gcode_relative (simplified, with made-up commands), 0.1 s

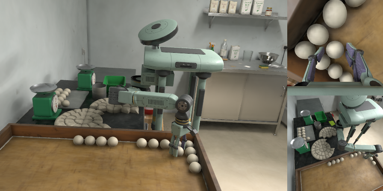R 22 492 43, 0 1 -100, 71 71 1, 64. Base. Camera 216 1521 717, -1 -93 -36, -100 -1 6

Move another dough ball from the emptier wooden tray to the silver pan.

G91 G1 X0.4 Y-0.4 Z-0.9 A0.0 B0.0 C0.0 S44.7
